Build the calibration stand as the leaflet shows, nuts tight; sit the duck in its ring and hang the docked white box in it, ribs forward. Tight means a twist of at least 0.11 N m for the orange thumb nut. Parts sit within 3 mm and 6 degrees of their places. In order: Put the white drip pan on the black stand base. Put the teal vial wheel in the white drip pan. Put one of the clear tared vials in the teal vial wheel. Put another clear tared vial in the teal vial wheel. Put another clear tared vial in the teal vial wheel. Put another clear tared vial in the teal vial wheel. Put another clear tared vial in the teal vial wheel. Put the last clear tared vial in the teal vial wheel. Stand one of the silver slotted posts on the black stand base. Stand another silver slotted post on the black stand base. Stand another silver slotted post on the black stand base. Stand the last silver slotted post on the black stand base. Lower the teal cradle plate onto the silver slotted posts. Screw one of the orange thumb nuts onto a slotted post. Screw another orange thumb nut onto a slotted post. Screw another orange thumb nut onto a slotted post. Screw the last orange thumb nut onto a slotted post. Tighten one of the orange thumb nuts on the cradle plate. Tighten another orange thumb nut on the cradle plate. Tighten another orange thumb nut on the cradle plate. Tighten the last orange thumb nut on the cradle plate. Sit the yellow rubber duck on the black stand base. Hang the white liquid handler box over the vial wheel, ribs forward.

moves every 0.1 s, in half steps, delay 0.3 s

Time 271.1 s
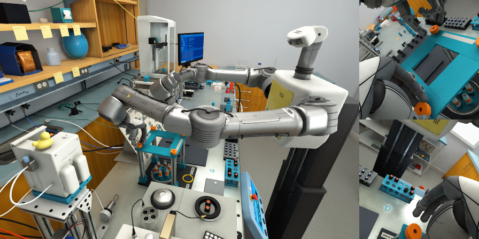C527 R509619454503600503592498461039t514523634i525578635m507579635r489543571e532567530 L459623427500600501443501418019t516467634i525434635m507430635r489453560e524568374

L508498500498502500500t500487496
Lt500487496i499506498
Lt499488496m500509497
Lt499488497
Lt499488497m500508497
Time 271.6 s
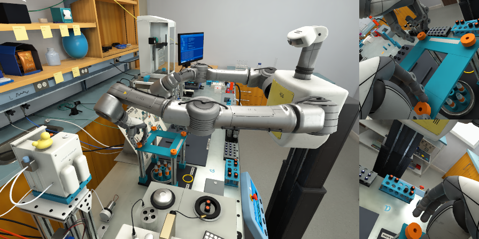C527 R509619454503600503592498461039t514523634i525578635m507579635r489543571e532567530 L459623427500600500432501427019t516466634i526434635m506430635r489453560e522567390

R502502501t500503500i501497500m500497500 L508498500498502500500t500493498i499503499m500505498
R502508501t501506500i501494500m500494500 L508498500500508502500t500499500i500501500m500501500
R502512501t501509500i500495500m500491500 L511498501500510502500t500501500i500499500m499500500
R502510501t501504500i500495500m500495500 L511496501m500499500
Rt500503500i500495500m500496500 L508492500498492500500t500501500i500499500e500492498
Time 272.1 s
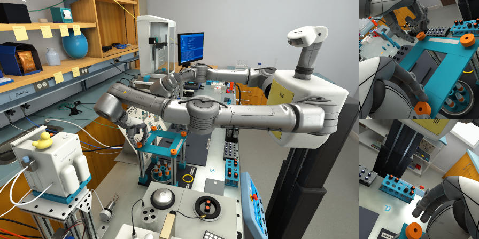C527 R509619454503600503592498461036t514525634i526576635m507577635r489543571e532567530 L459623427500600500431500428020t516467634i526433635m507429635r489453560e522567391

R502502501t500502500i500498500 L508488500500470500500m500499500e501488438
R504500501500502500500t501514496i499494498m500493497r500501498 L510484498500454500500t499504500i499497500m500496500e507492397
R504500499500520500500t502523492i498490496m499490495r500500497 L511486495500428500500t499508500i499491500m500493500r500502505e517496372
R504500499500546502500t502521493m499490496r500500497 L507492496502404501500i499490500m500495500r500501506e528490359
R505500503500574500500t502522493i498488497m499489496r500500497e519504569 L510500498502388501500t499505500i500495500r500501506
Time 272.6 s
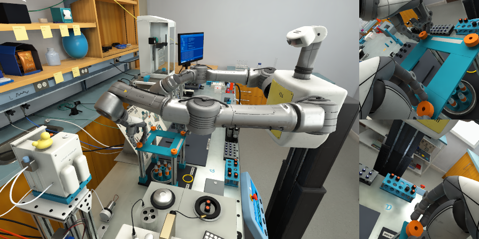C527 R509621455503600503592498461022t515531634i526570635m507569635r489543571e532568530 L459622428500600499438499422024t515469634i526430635m507427635r489453560e522565387

R503496505498592500500t502524492i498486496m500488496r500500497 L507494502504386501500r500501505
R506498507498594500500t502524491r500500497e532484585 L507496504504396501500r500502504
R505498505498586500500t501521492i499488496m500490496r500501497e533474572 L505498505504406501500r500501503
R503500503498580500500t501518494i499490497m500491497r500501497 L505496505503414503500
R502500501499576502500t500516495i499491497m500492497r500501497 L505498503503420503500
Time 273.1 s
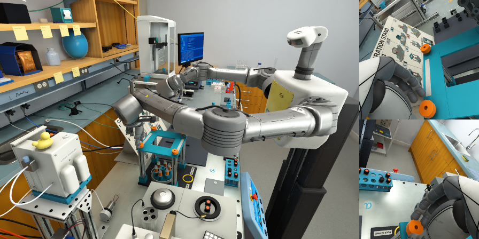C527 R509621454504600502558499419018t516534634i525569635m506568634r489543566e536567543 L460621427501600498519498402040t514477634i526421635m506421635r489456569e531559353

R502498501499574502500t500515496i498492498m500493498 L505496503502422501500e505466503
R504500501498576500500t500514496r500501498 L505498503500420502500
R504500501498580500500t500514496i499493498m499494498e518506531 L503498503500414502500
R508500498499586502500t500512496i499494498m500495498r500502499e511554528 L501500504500408502500
R506500499499594502500t500511497i499495499 L501500504500400502500
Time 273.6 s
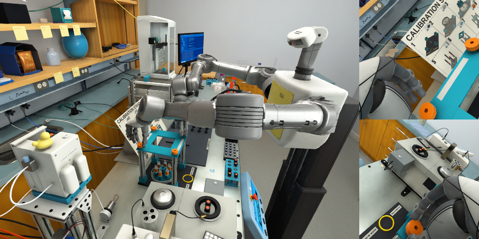C527 R509621454504600499493500400019t516533634i526569635m507568635r489545562e544558557 L460621427502600500580499440040t514477634i526421635m506421635r489456571e536546347

R504500499499602502500t500511497 L501500504499390502500
R503500497499606502500t500513496i499494498 L502502501498386500500e464506596
R503500495499606502500t500513496 L500498502496386501500
R503500495500606502500t500513496e457524418 L502496500496396501500
R503498495502608501500t500515496i499493498m499494498e450494401 L502496501496408501500
